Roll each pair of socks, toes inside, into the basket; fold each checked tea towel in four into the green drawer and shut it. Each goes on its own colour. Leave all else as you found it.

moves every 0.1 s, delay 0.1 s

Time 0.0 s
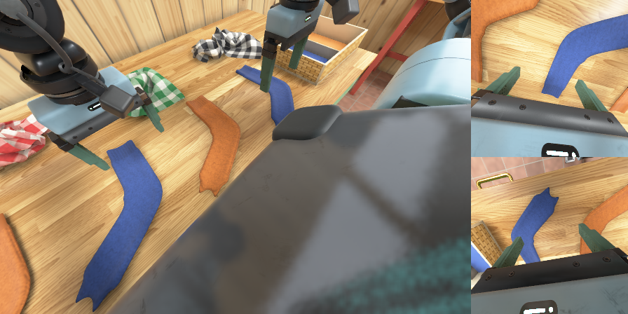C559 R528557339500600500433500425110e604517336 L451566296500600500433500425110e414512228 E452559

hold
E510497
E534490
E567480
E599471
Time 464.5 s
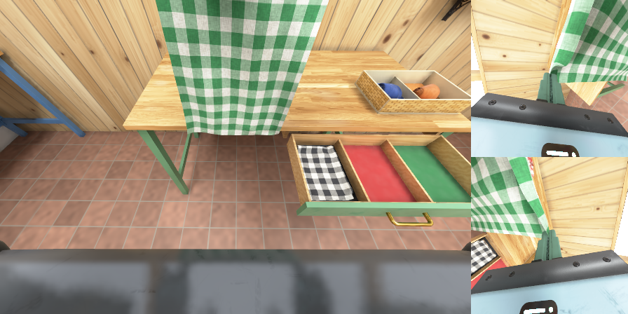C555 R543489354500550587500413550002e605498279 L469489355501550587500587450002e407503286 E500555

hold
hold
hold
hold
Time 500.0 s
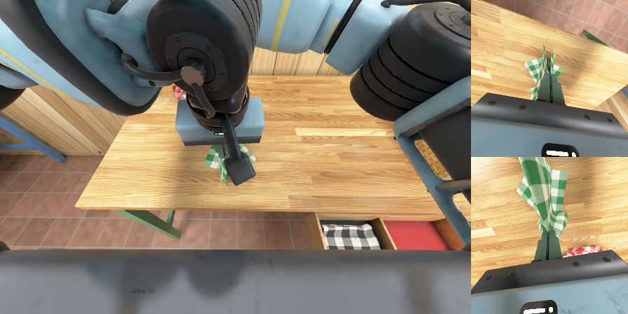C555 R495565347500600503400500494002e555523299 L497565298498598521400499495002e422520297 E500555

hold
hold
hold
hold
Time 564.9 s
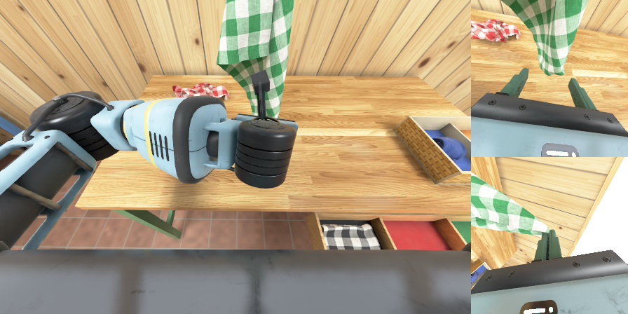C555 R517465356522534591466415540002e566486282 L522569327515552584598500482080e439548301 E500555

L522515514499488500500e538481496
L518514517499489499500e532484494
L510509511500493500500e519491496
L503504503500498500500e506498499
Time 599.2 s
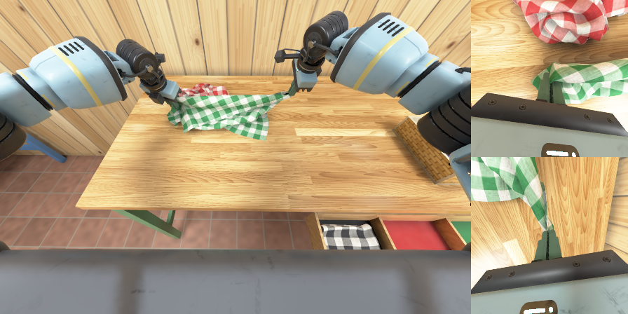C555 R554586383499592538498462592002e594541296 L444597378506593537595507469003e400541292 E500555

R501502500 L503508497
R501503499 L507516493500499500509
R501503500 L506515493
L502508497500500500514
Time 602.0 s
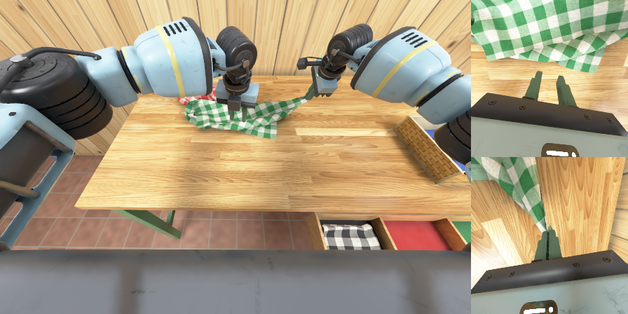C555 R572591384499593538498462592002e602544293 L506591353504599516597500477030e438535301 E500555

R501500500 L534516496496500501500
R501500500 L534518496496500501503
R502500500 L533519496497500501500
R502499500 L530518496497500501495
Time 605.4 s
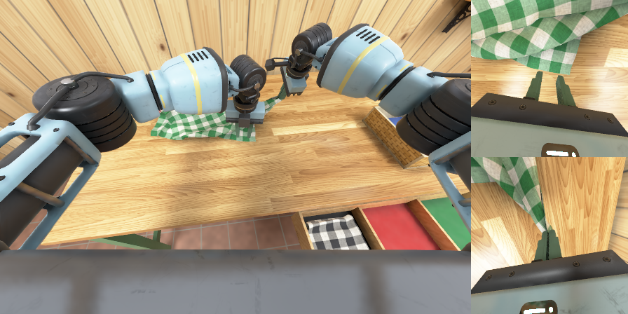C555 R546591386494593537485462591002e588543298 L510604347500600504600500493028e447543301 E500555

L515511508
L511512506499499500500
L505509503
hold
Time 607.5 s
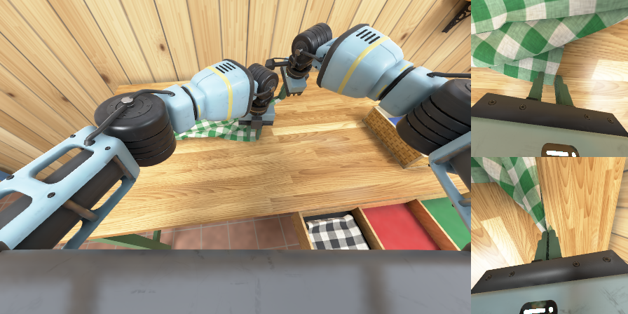C555 R546591386494593537485462591002e588543298 L518611351500600500600500497019e463548298 E500555

hold
hold
L500503499500500499496
hold
L500503500
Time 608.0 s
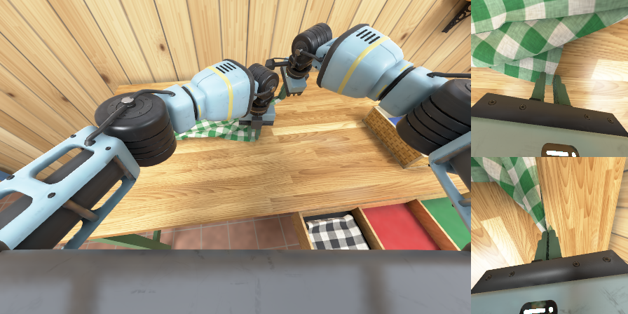C555 R546591386494593537485462591002e588543298 L518611350500600500600500497016e462548298 E500555

hold
L500503500499500500496
hold
hold
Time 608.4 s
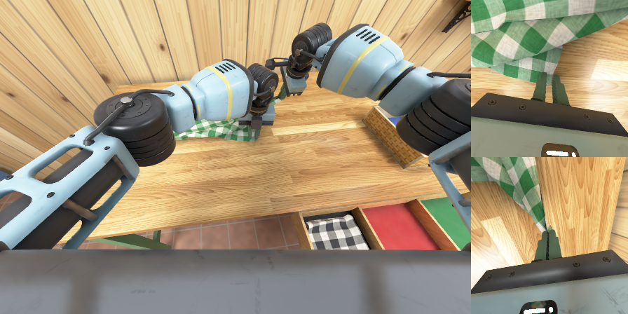C555 R546591386494593537485462591002e588543298 L518611351500600500600500497013e463548298 E500555

hold
L499503500500500500497
hold
hold
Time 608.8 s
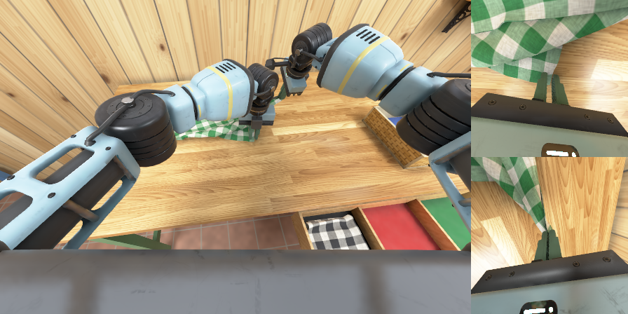C555 R546591386494593537485462591002e588543298 L518611351500600500600500497010e463548298 E500555

hold
L499503500500500500497
hold
hold
hold
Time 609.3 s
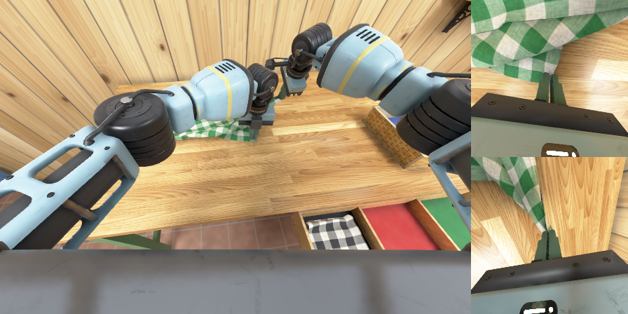C555 R546591386494593537485462591002e588543298 L518611351500600500600500497005e462548298 E500555

L500503500500500500497
hold
L500503499500500500507
hold
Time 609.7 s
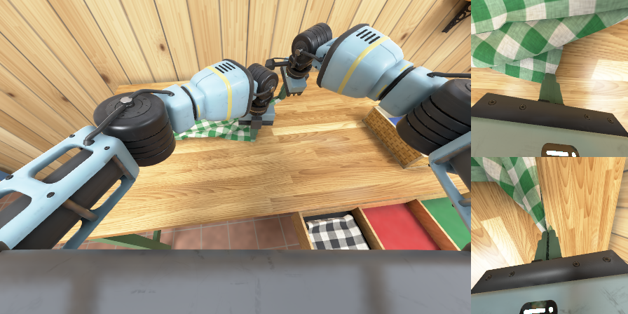C555 R546591386494593537485462591002e588543298 L518611351500600500600500497000e462548298 E500555

hold
L500503500499500500497
hold
hold
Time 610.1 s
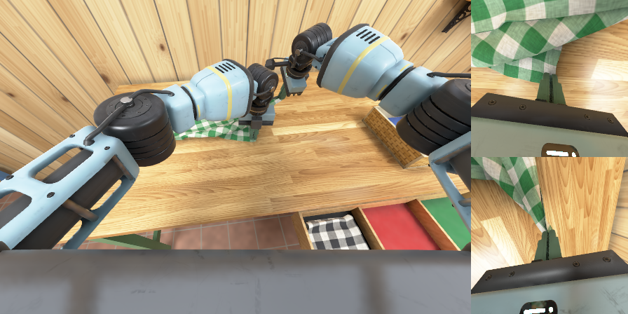C555 R546591386494593537485462591002e588543298 L518611350500600500600500497004e462548298 E500555

L500503500500500500509
hold
L500503500500500500490
L500502500500500500514
L500503500
hold
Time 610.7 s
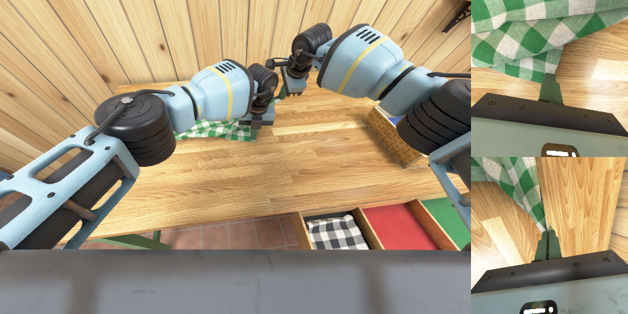C555 R546591386494593537485462591002e588543298 L518611350500600500600500497000e463548298 E500555

L499503500500500500493
L499503500500500500483
hold
hold
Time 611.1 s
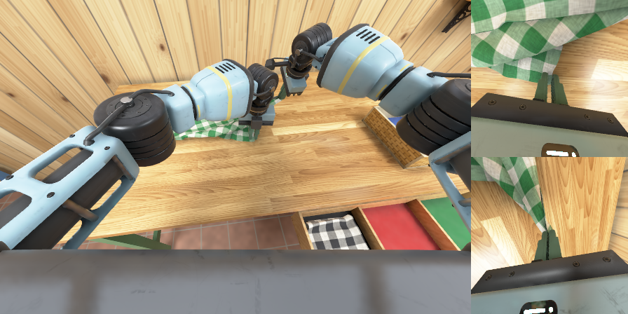C555 R546591386494593537485462591002e588543298 L518611350500600500600500497002e462548298 E500555

hold
hold
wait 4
L501500500499500500514
L501499499
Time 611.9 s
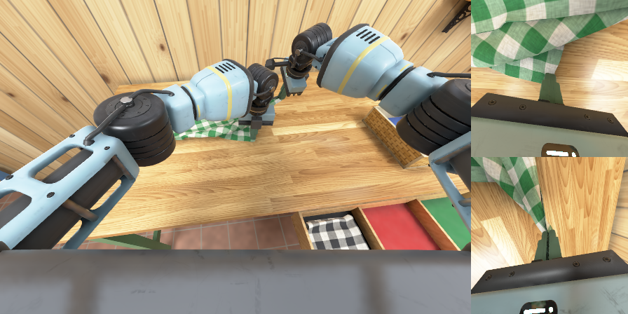C555 R546591386494593537485462591002e588543298 L518611350500600500600500497000e462548298 E500555

hold
L500499500500499500508
hold
L500500499500500500508
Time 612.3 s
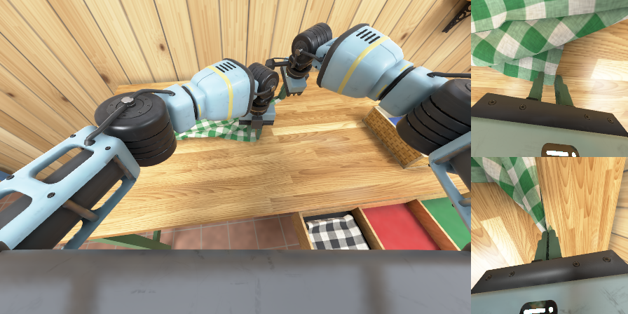C555 R546591386494593537485462591002e588543298 L518611350500600499600500498022e463547298 E500555

hold
hold
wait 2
L500502500
L500503500
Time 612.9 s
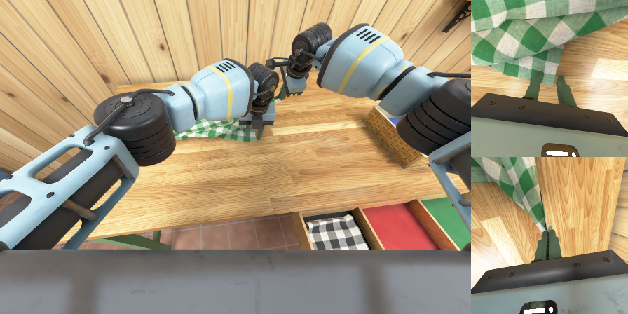C555 R546591386494593537485462591002e588543298 L518611350500600499600500498030e463547298 E500555

L501503500
L501504500
hold
hold
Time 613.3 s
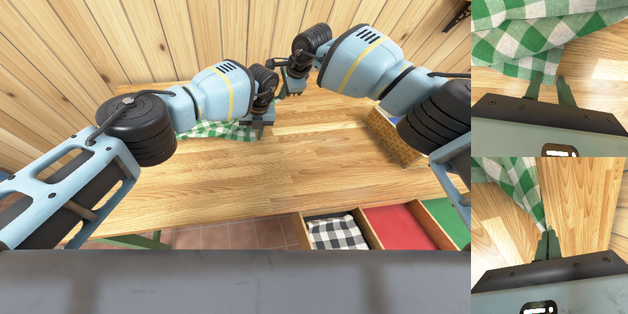C555 R546591386494593537485462591002e588543298 L518611350500600500600500498030e463548298 E500555

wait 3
L500503500
hold
L500503500500500499497
L500503500500500499507
L501503500500500500505
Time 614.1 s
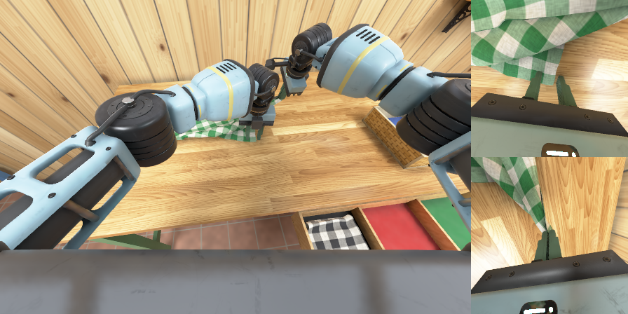C555 R546591386494593537485462591002e588543298 L518611350500600500600500498029e463548298 E500555

L501504500500500500506
hold
hold
L500503500
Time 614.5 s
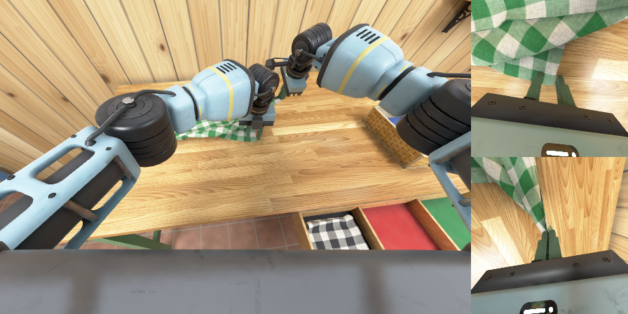C555 R546591386494593537485462591002e588543299 L518611350499600500600501498027e463548298 E500555

L501503500499500499514
L501503500499500499497
L500503499500500500500
hold
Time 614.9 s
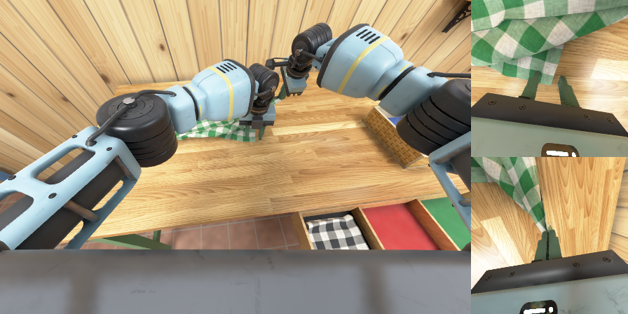C555 R546591386494593537485462591002e588543298 L519611350500600499600500498033e463548298 E500555

hold
L500504500500500500497
hold
L500503500500500499496
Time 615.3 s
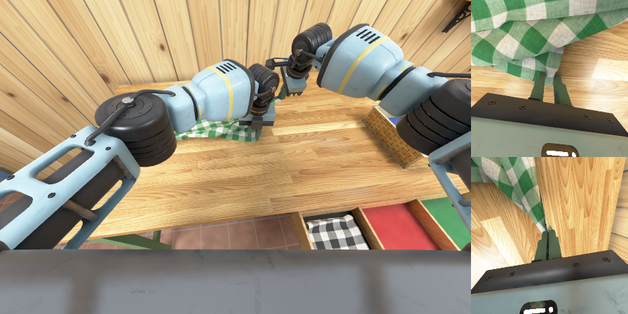C555 R546591386494593537485462591002e588543298 L518611350499600500600501498018e463548298 E500555

hold
L501503500499500500497
L501504500
L501504500500500500497
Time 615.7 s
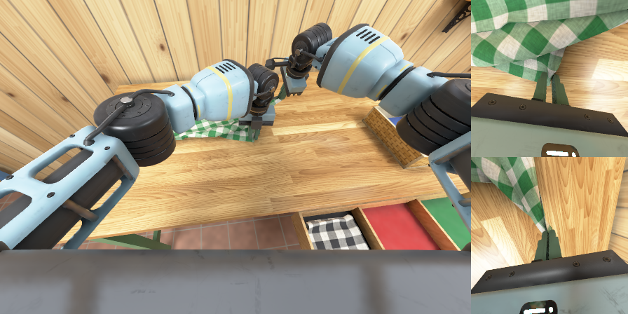C555 R546591386494593537485462591002e588543298 L518611350500600499600500498012e463548298 E500555

hold
L501503500500501499497
hold
L500503500500500500504
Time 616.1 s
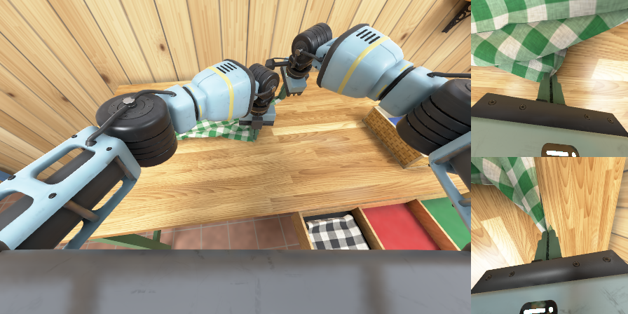C555 R546591386494593537485462591002e588543298 L518611350500600500600500498002e463548298 E500555

hold
L500504500500500500495
hold
hold
L500503500
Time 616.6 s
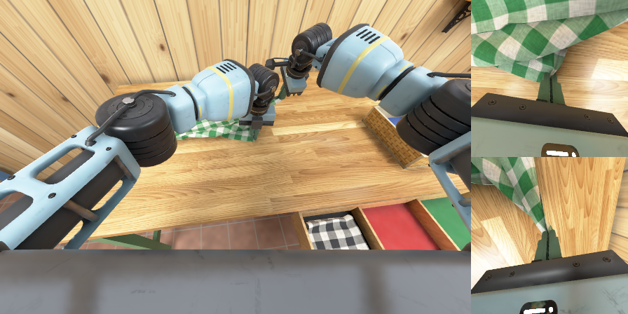C555 R546591386494593537485462591002e588543298 L518611350500600500600500497002e463548298 E500555

hold
hold
L500504499
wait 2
L500504500
R500499500 L499501500499501500500
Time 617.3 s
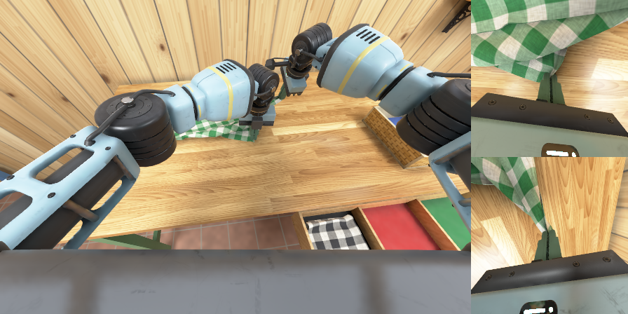C555 R546591386494593537485462591002e588543298 L518611350500600500600500497002e463548298 E500555

R501495497500501500500 L495489498500506500500
R503490494500502501500 L491474497500511500500
R503487492500502501500 L488467497501514500500
R502486491499502501500 L487468497502515500500
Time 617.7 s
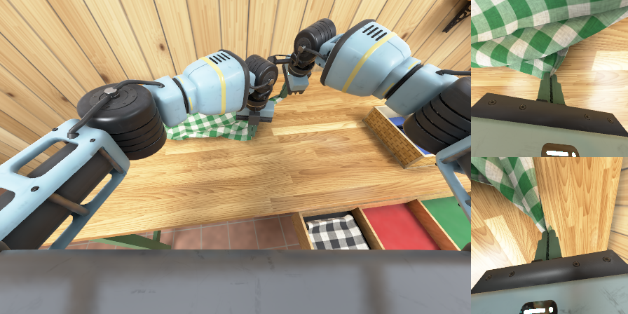C555 R547588384494592538487462592002e590542298 L516604349500600500599500486002e459545299 E500555

R501485490500502500500 L484473499503516501500
R500484489 L482476501504516502500
R500484489500502500500 L481477501505516502500
R499484489500502500500 L481477500505516502500
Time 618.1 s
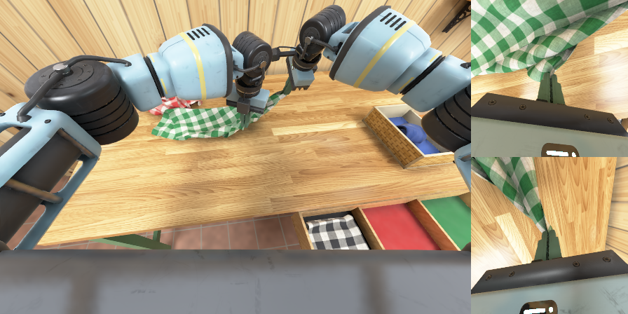C555 R547582379495592538489461592002e594539296 L509592349498600506593504463002e448537301 E500555

R498483489501502500500 L482477500505516502500
R498483488 L484477500505515502500
R499484489500501500500 L483477500505515502500
R500483490500502500500 L482478499504516502500
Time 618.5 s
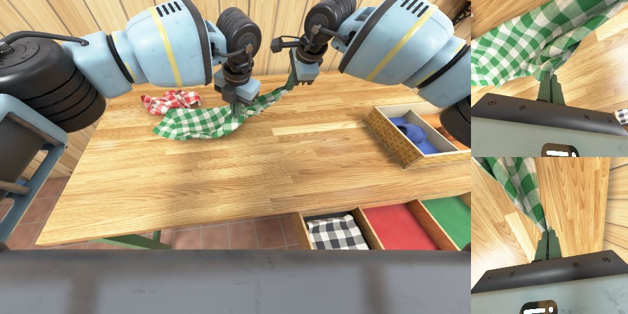C555 R547574374496592539492460591002e598535295 L501582349498599515582510443002e437531301 E500555

R499483491501502500500 L482478499504516502500
R499483491 L481479498505516502500
R499481490501501499500 L481477500506515503500
R498478489502502500500 L481476503506514504500
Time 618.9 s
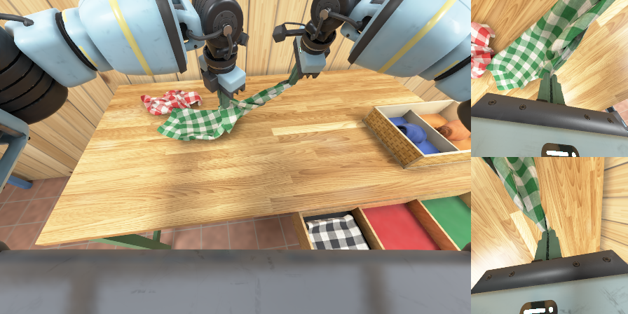C555 R546567370497591541493459591002e600532293 L493572348500597522565517426002e427526300 E500555

R497475488503502500500 L481473503506514505500
R495473487504502500500 L480472502507514506500
R493473486504502500500 L480470502508513506500
R492473487504501500500 L481470502508513506500
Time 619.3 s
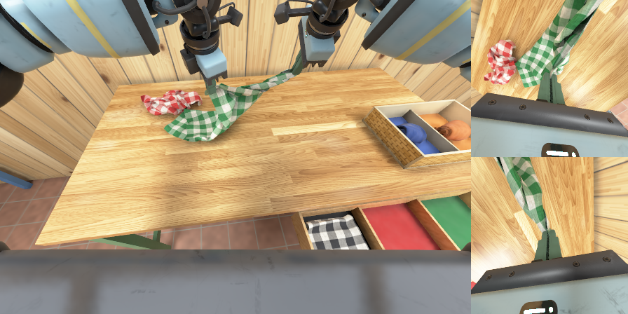C555 R545556365498589546496454589002e602527292 L484560350498594533547530417002e419520297 E500555

R493473487504501500500 L481469502508513506500
R493474487505502500500 L481470502508513506500
R493473486505502500500 L481470503508513506500
R493472485504501500500 L481470503508513507500
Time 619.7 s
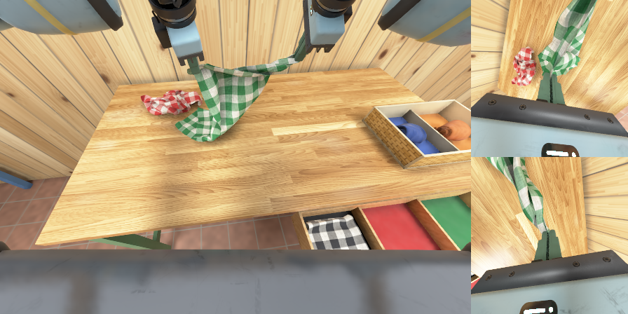C555 R541544359499586552498448586002e603522290 L476547351497590545527544414002e411514292 E500555

R494472486504501500500 L481468503508513506500e483486487
R495473488505501500500 L482467504509513506500
R495471490506501501500 L486467503509511505500
R496468493507501500500 L490466503510508504500
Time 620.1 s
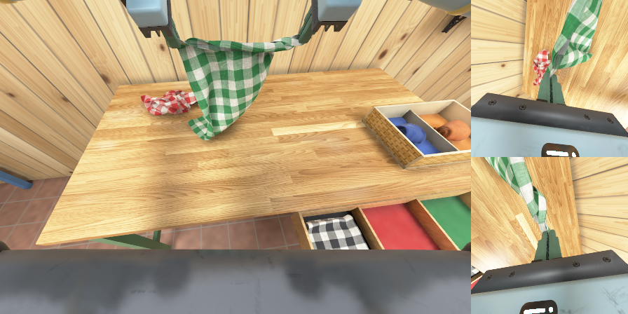C555 R539532353500582558499442582002e602516289 L468533352499583556506556417002e404509287 E500555

R498463498510501500500 L493462504511504503500
R500461501512501500500e500482492 L495461504512501501500
R500459503513500500500 L496459504513500500500
R501457503513500500500 L496458504513500500500
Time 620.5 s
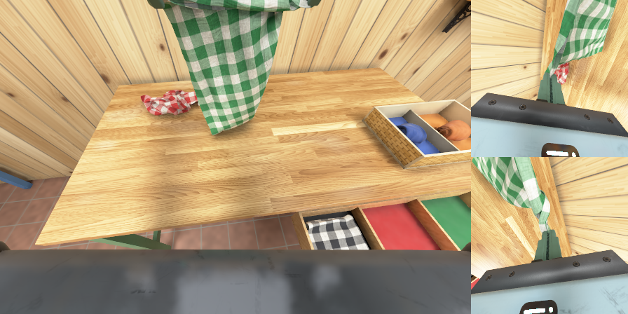C555 R538515352500572569500431572002e602509286 L466516353501572569500569428002e401504283 E500555

R501456503513500500500 L497457504513500500500e500484491
R503458503513500500500 L498458504513499500500e502485492
R504458502513501500500 L498458503513499500500e503494498
R505461502512501500500 L497462503512500500500e503499500
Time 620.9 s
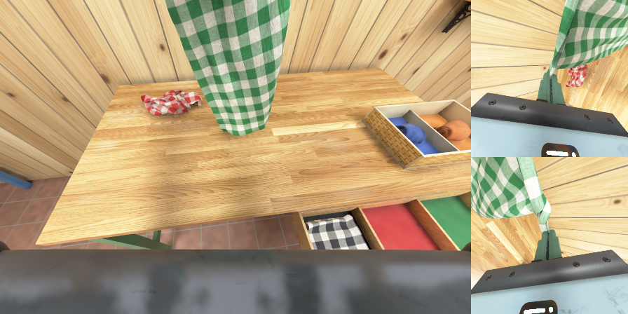C555 R538497353500558582500418558002e601502284 L465498355501558582500582442002e401498280 E500555

R503475502 L496476502507499500500e501498499
R503492502503501499500
hold
L498502502
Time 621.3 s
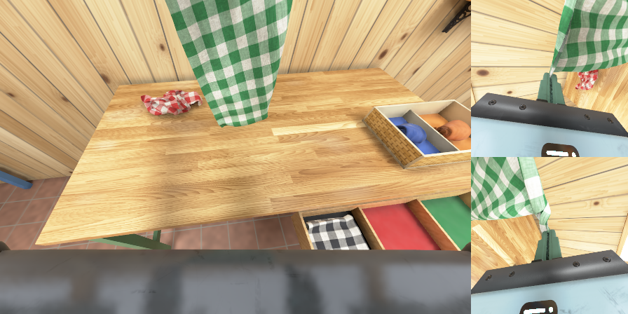C555 R538488354500550587500413550002e601499282 L465489355501551586500586449002e402497280 E500555

hold
hold
hold
hold
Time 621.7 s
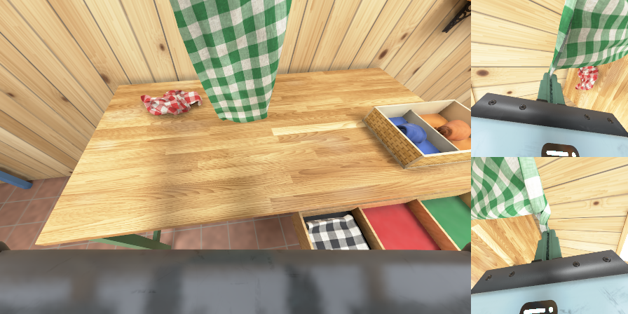C555 R538488354500550587500413550002e601499282 L465489355501551586500586449002e402497280 E500555

hold
hold
hold
hold
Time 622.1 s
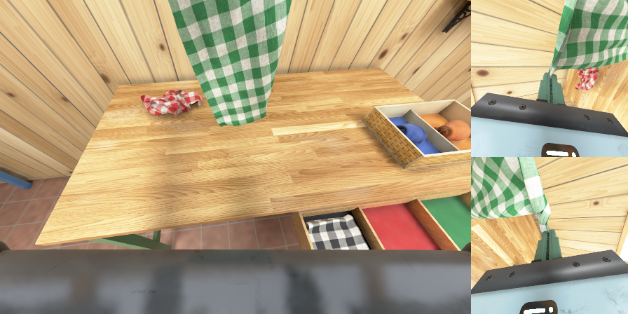C555 R538488354500550587500413550002e601499282 L465489355501551586500586449002e402497280 E500555

hold
hold
hold
hold
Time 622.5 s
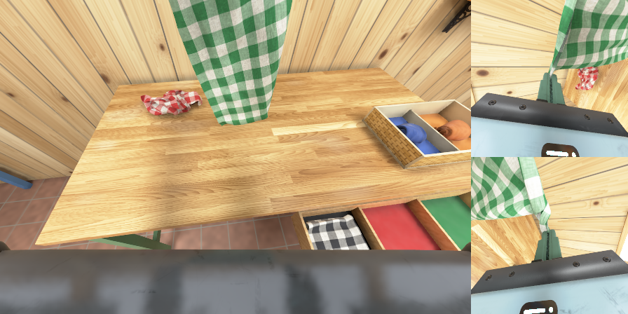C555 R538488354500550587500413550002e601499282 L465489355501551586500586449002e402497280 E500555

hold
hold
hold
hold
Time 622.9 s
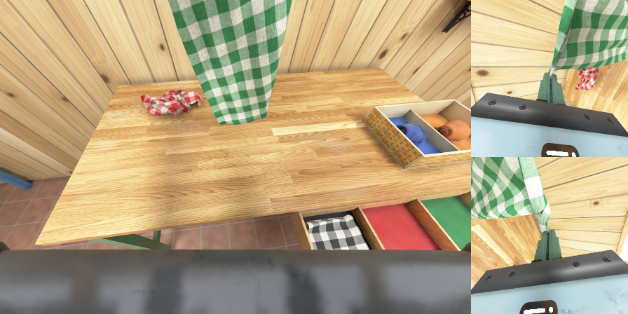C555 R538488354500550587500413550002e601499282 L465489355501551586500586449002e402497280 E500555

hold
hold
hold
hold
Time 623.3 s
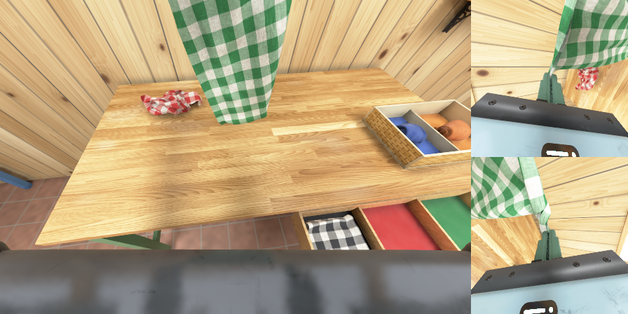C555 R538488354500550587500413550002e601499282 L465489355501551586500586449002e402497280 E500555

hold
hold
hold
hold
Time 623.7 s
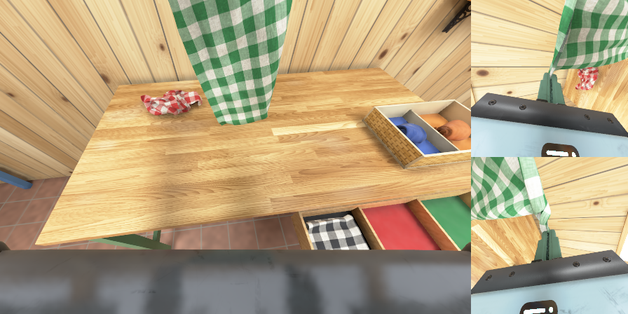C555 R538488354500550587500413550002e601499282 L465489355501551586500586449002e402497280 E500555

hold
hold
hold
hold
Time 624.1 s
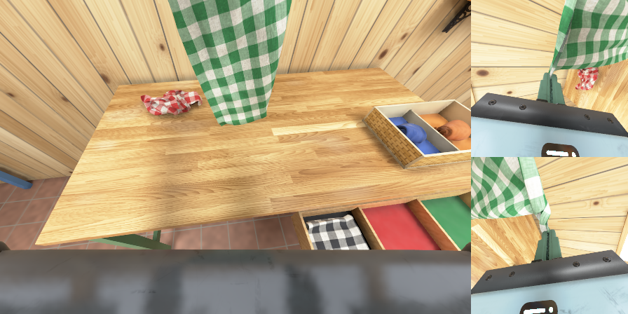C555 R538488354500550587500413550002e601499282 L465489355501551586500586449002e402497280 E500555

hold
hold
hold
hold
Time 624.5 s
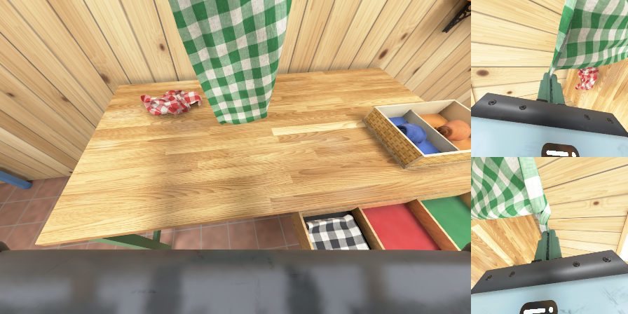C555 R538488354500550587500413550002e601499282 L465489355501551586500586449002e402497280 E500555

hold
hold
hold
hold
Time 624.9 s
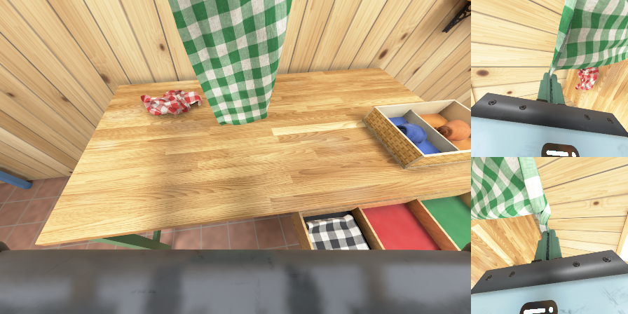C555 R538488354500550587500413550002e601499282 L465489355501551586500586449002e402497280 E500555

hold
hold
R500513500497500504500
R497525500495500509500
